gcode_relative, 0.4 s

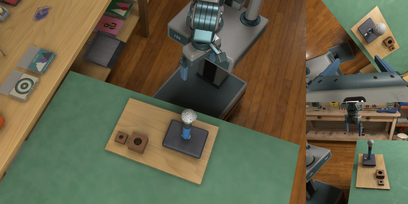R 429 200 308, 1 1 -100, 96 -27 1, 108. Camera 980 495 1172, -36 -33 -87, -63 78 -3

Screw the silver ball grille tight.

G91 G1 X-10.8 Y-5.4 Z-0.7
